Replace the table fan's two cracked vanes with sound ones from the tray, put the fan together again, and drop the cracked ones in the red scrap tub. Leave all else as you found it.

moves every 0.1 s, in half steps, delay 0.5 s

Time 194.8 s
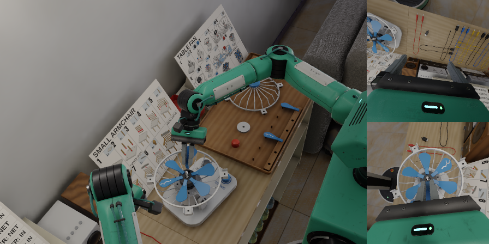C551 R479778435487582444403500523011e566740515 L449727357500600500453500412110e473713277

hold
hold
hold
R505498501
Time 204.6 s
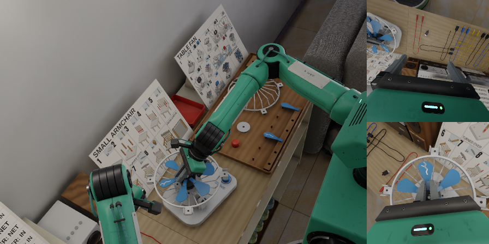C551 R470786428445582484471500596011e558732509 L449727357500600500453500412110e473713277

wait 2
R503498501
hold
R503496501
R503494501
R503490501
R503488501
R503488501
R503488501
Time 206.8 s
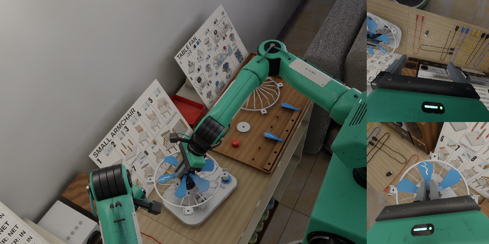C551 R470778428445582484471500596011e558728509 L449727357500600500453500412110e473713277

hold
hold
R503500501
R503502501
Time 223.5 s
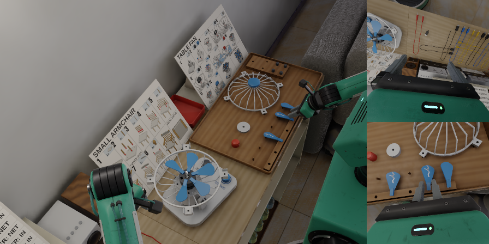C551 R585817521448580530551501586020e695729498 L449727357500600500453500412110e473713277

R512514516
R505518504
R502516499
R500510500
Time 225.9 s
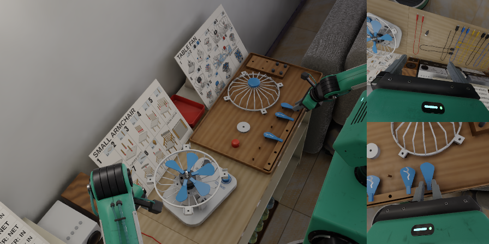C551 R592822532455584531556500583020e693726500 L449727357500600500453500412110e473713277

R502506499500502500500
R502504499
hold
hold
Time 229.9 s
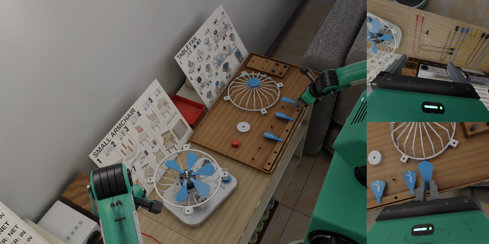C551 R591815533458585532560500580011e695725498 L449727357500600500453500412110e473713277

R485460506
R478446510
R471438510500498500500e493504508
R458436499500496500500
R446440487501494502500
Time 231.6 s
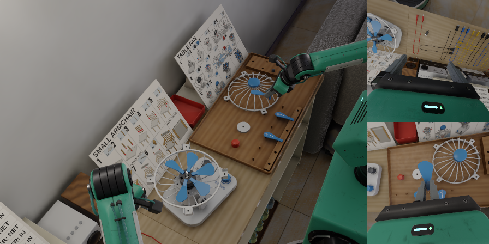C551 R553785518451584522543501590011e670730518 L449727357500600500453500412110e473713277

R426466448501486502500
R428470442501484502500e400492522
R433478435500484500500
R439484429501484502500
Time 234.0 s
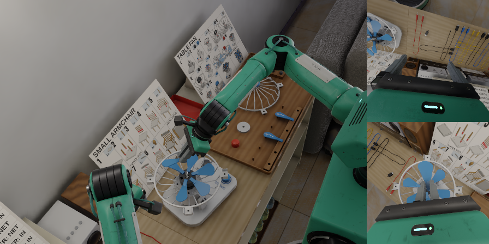C551 R472767432445582485474500597011e560727511 L449727357500600500453500412110e474712277

R503530501
R505524501
R504516502
R503510501
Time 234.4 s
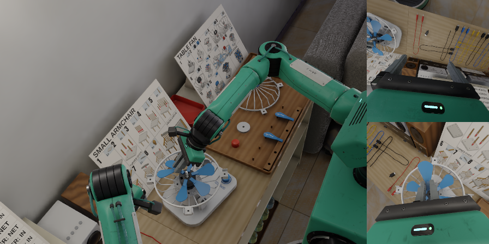C551 R470773428445582483471501596011e558731509 L449727357500600500453500412110e474712277

hold
hold
hold
hold
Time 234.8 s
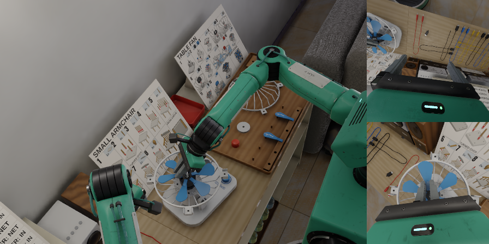C551 R470780428445582483471501596011e558736509 L449727357500600500453500412110e474713277

hold
R504498502
hold
R504498502
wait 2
R503500501
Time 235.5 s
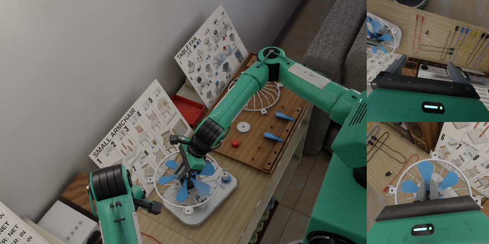C551 R469781427445582483472501596011e558736509 L449727357500600500453500412110e474713277

hold
R503504501
R503506501
R503506501
R503506501e500498500
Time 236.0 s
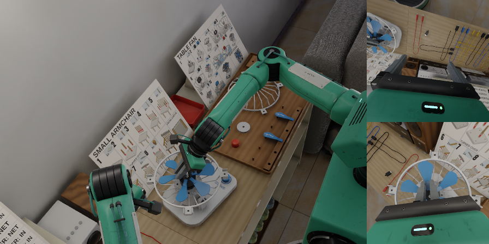C551 R470781428445582483472501596011e558736510 L449727357500600500453500412110e474713277

hold
R503500501
hold
hold
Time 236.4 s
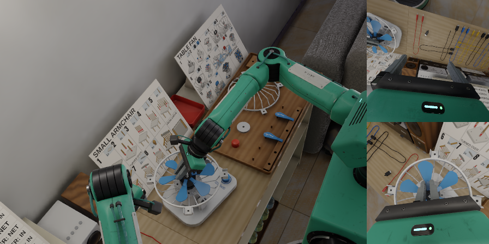C551 R470783428445582483472501596011e558737509 L449727357500600500453500412110e474713277

hold
R503500501
R503502501
R503504501
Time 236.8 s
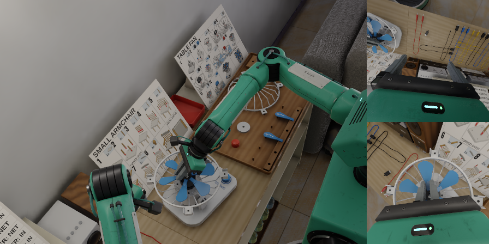C551 R470784428445582483472501596011e558736509 L449728357500600500453500412110e474712277

R503504501
R503506501
R503506501
R503506501
R503506501
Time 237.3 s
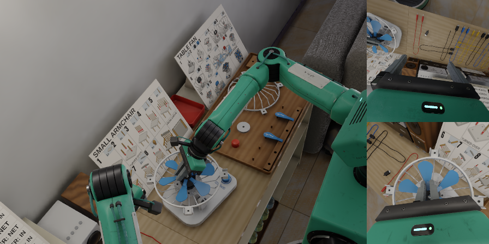C551 R470784428445582483472501596011e558737509 L449727357500600500453500412110e474712277

hold
R504502502
hold
hold
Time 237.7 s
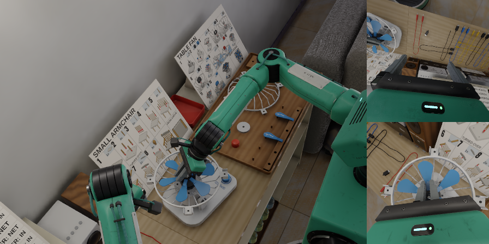C551 R470786428445582483472501596011e558738509 L449727357500600500453500412110e474712277

R503500501
R503498501502500499514
R503498501500500500507
hold
hold
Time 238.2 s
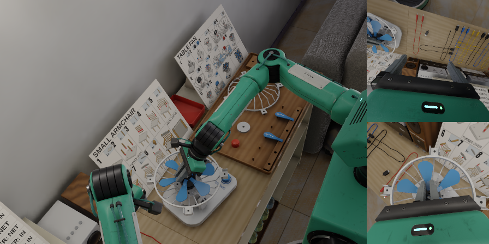C551 R470786428445582483471501596011e559738510 L449727357500600500453500412110e474712277

hold
hold
hold
hold
R503490501
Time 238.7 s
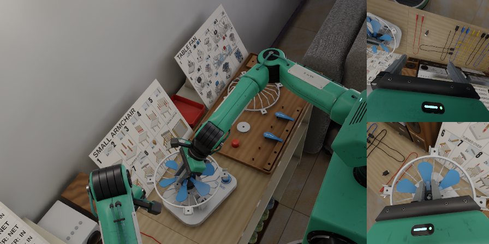C551 R470786428445582483471501596018e559738510 L449727357500600500453500412110e474712277

R503480501
R503468501
R503458501
R504446502
R508438507502498499505
R517446518505490497500
R529460532507482496507
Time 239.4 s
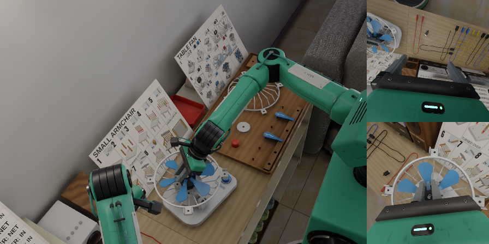C551 R470784428445582483472501596018e559736510 L449727357500600500453500412110e474712277

R541482548509476492500e543478531 Le499500503
R549498557511472491505
R551504561513472490500
R551504561513470490506
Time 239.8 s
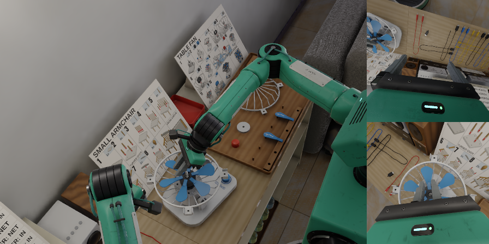C551 R470773429446582483470500595023e560730511 L449727357500600500453500412110e474712277

R554506562513470490500
R554506562511470491505
R552506563513470490500
R551504561513470490506e548492519
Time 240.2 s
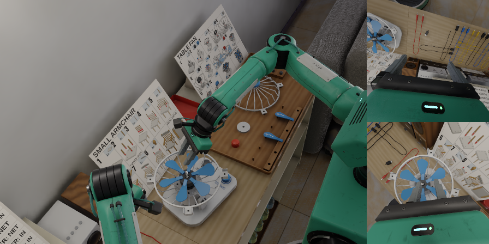C551 R479770439453586480453495588034e570727518 L449727357500600500453500412110e474712277

R551504561513470490500
R550504564513470490505
R550504564513472490500
R552504563513472490505
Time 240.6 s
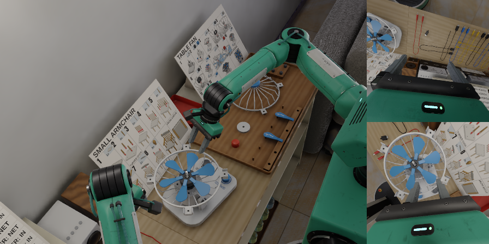C551 R489771452464591479435491575045e582727524 L449727357500600500453500412110e474712277

R551510561513470490500
R550520564513472490500
R551538565511476491500e544510509
R548552565510476494504 Le496504505
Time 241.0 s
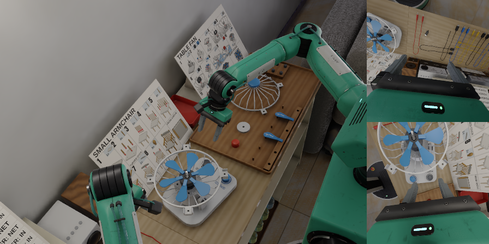C551 R498772464473594481421490560056e590726527 L449727357500600500453500412110e474712277

R548560565510476494500
R549562566509478492500
R549558566509478492500
R549560566512478493503e539510503
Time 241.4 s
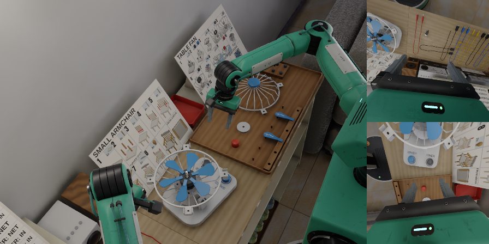C551 R510776479484598486409491539061e603727530 L449727357500600500453500412110e474712277

R548560567512478493500
R546560568509478492500
R546562564509478492500
R541566552510480494500
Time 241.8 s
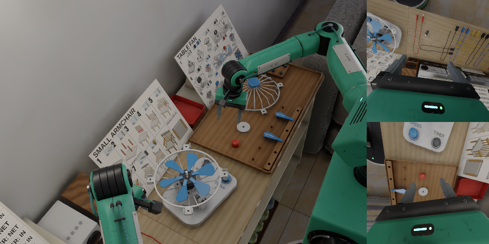C551 R520789493491599490403493523065e614731531 L449727357500600500453500412110e474713277

R527566535507488496500
R514564517502496499505
R505556504e490512499
R502544499501500502497
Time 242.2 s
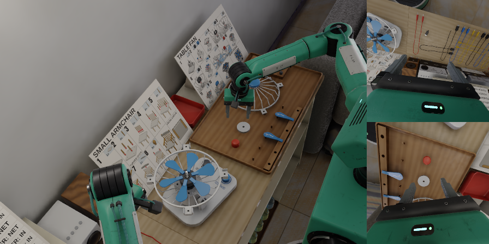C551 R529800506497600496400497508068e620733531 L449727357500600500453500412110e474713277

R501532497
R503522498
R502508499500500500500
hold
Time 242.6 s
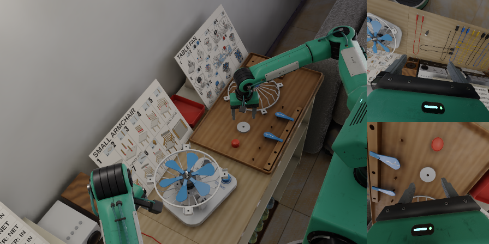C551 R535816514500600500400500498073e623738531 L449727357500600500453500412110e474713277

hold
hold
hold
hold
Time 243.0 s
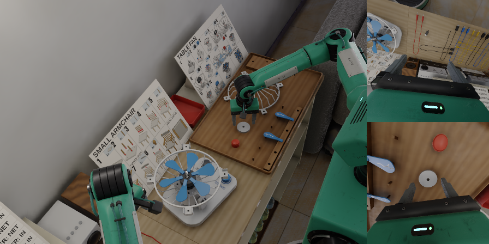C551 R535823514499600500400499498070e622739531 L449727357500600500453500412110e474713277

R499498498
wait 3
R502502499
R502508499500500500503
R501514497
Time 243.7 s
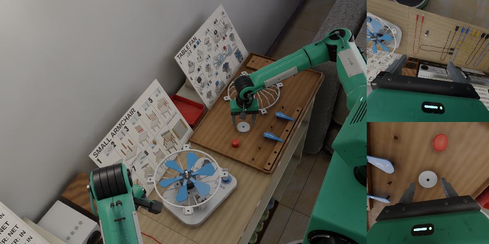C551 R534823514500600500400500498070e622739531 L449727357500600500453500412110e474712277

R501520497500500500494
R502522499
R502520499
R502514496
R502510496
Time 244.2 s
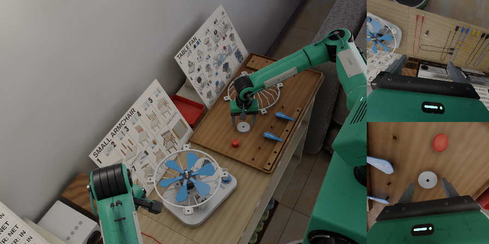C551 R534825514500600500400500498073e622740531 L449727357500600500453500412110e474712277

hold
hold
hold
R501498502500500500493
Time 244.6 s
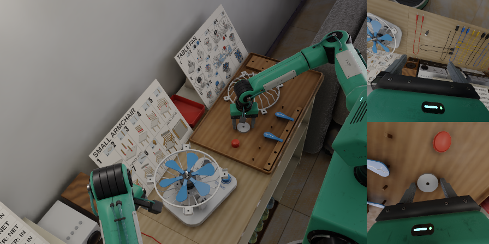C551 R535829514500600500400500498067e621741531 L449727357500600500453500412110e474712277

R502498503500500500460
R501498502500500500460
R500498500501500502490
R500498500501500502490
R502498499500500500490
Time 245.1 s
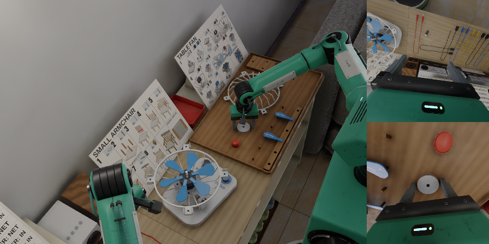C551 R535830514500600500400500498067e620742531 L449727357500600500453500412110e474712277

hold
hold
hold
hold
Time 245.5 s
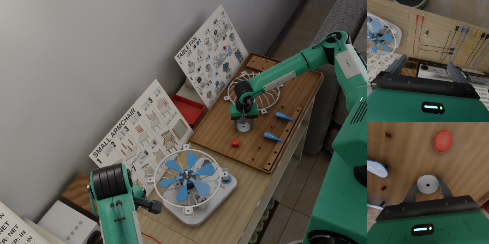C551 R534830514499600500400499498054e621742531 L449727357500600500453500412110e474712277

hold
R502490499
R502480499
R502466499
R501454497
R500440496
R498430497
R492422486500494500500e492474502
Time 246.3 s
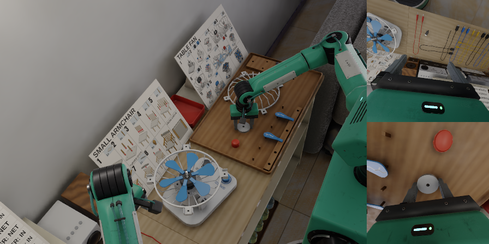C551 R535829514500600500400500498054e621742531 L449727357500600500453500412110e474713277

R482422473500488500500
R470426455500482500500
R463432443499478498500
R460436438502474499500
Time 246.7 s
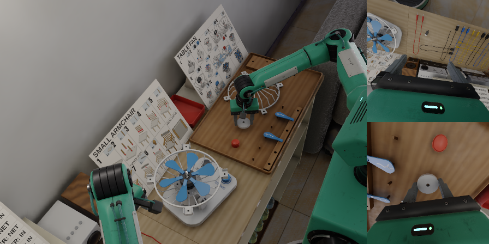C551 R534820514499600500400499498054e623739531 L449727357500600500453500412110e474712277

R458438439500474500500
R455436438500474500500
R457438437500474500500
R457438437500474500500e431474489
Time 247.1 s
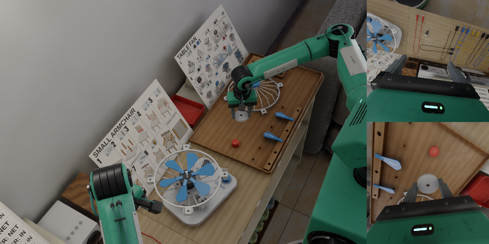C551 R531804509499600500400499490054e620734531 L449727357500600500453500412110e474713277

R459442436500474500500
R457442437498474501500
R459448436500476500500
R456454431500478500500e425474474
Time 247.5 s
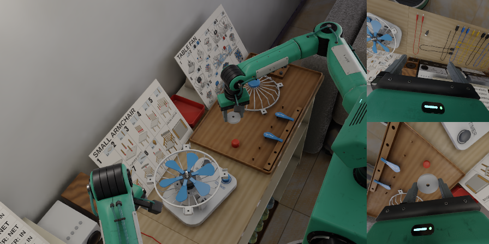C551 R520790494500600500405500469054e604729530 L449727357500600500453500412110e473713277

R454468427500482500500
R451482422498486501500
R450492420498488501500
R450498420500488500500
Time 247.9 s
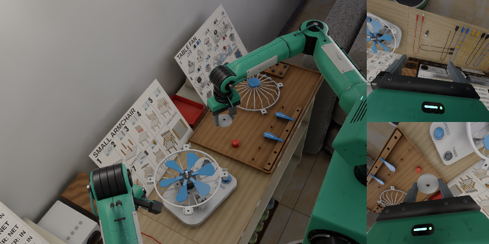C551 R511777481500600500412500452054e590724526 L449727357500600500453500412110e474712277

R450496420501488502500
R452496419499488503500e426492448
R453496421498488501500
R457496428500488500500
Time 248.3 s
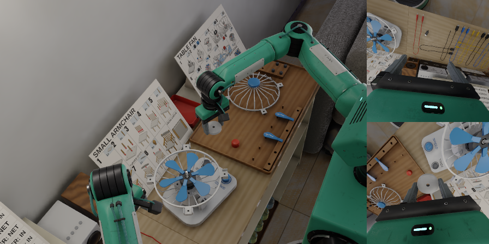C551 R500772465500600500419500441054e573721519 L449727357500600500453500412110e474712277

R461498435501490502500
R466498444499492503500
R470498451498494501500
R479506464500494500500
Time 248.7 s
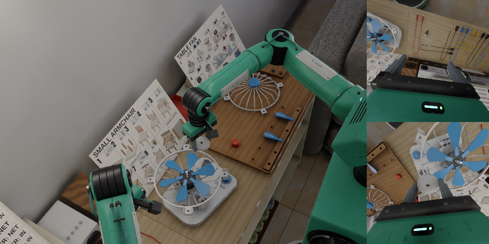C551 R489772448500600500425500434054e557719508 L449728357500600500453500412110e474713277

R487514477
R494520490
R501522497
R504520500
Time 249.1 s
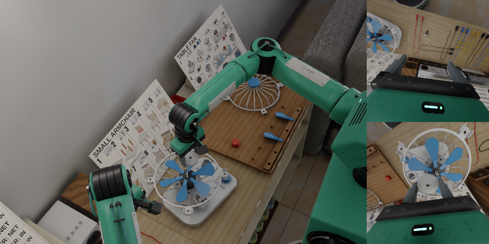C551 R480771434500600500430500429054e547719498 L449727357500600500453500412110e474713277

R503512501
R503506501
R503500501
hold
